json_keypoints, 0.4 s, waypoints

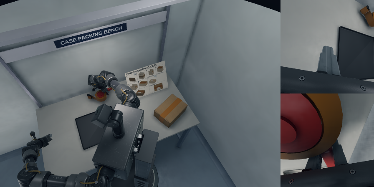R 454 -617 37, -25 -29 -92, 77 -64 0, 22. L 649 17 218, 11 -67 -74, -78 -51 35, 0. Base. Camera -156 351 1649, 14 -53 -83, -96 -28 2
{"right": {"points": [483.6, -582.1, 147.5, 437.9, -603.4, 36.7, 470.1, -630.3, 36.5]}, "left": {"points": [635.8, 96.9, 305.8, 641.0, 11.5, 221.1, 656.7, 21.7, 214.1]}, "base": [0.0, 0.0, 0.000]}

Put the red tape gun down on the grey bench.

{"right": {"points": [481.8, -581.6, 133.9, 426.3, -593.9, 22.6, 480.0, -638.7, 22.8]}, "left": {"points": [634.9, 97.3, 306.2, 640.2, 11.8, 221.6, 655.9, 22.1, 214.6]}, "base": [0.1, 0.0, 0.000]}
